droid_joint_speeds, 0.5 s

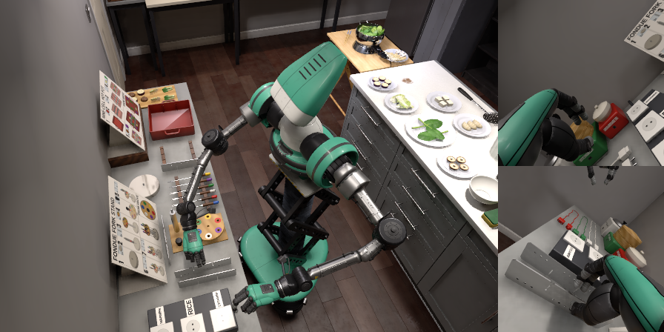R joints 63 12 -77 57 102 -38 -52, 555 100 81, 7 25 -97, 27 93 26, 21, tips 15 29 125, 24 64 125, 6 65 125, -10 40 66, -22 39 59. L joints -23 77 13 106 55 -3 7, 544 413 245, 67 0 -74, -70 34 -63, 26, tips 15 -26 125, 24 -67 126, 6 -67 125, -10 -40 66, -21 -39 59. Torso joints 332. Base. Camera 762 814 1435, -35 -57 -74, -85 52 0

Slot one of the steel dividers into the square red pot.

[-0.13, -0.17, 0.09, -0.29, 0.05, 0.02, -0.29, 0.78, 0.000, 0.000, 0.000, 0.000, 0.000, 0.000, 0.000, 0.000, 0.000, 0.000, 0.000, 0.000, 0.000, 0.000, 0.000, 0.00, 0.00, 0.00, 0.00, 0.00, 0.00, 0.00, 0.73, 0.000, 0.000, 0.000, 0.000, 0.000, 0.000, 0.000, 0.000, 0.000, 0.000, 0.000, 0.000, 0.000, 0.000, 0.000, 0.000, 0.000, 0.000, 0.000]
